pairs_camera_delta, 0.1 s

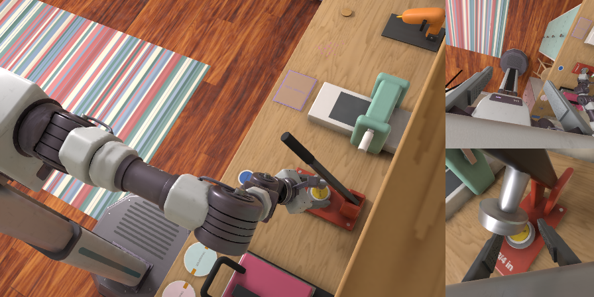R 266 118 1132, 77 7 63, 32 81 -49, 68. L -342 -377 887, 13 42 90, 87 39 -31, 104. Camera 1158, -14 -42 -90

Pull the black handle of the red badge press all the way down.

R: position x=-15 y=+1 z=-24 rotation rx=-7.8 ry=-2.1 rz=-3.9 | L: position x=+0 y=+0 z=+0 rotation rx=+0.0 ry=+0.1 rz=-0.1
